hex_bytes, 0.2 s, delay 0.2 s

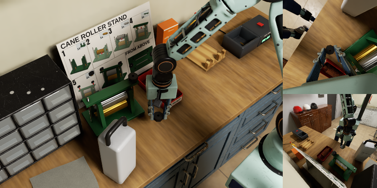R 74 941 677, 0 100 1, -100 0 -7, 34. Base. Camera 1876, 1 77 63, 100 -1 0

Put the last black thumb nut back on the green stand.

7718EB6D38037FF6A5FFF800800800
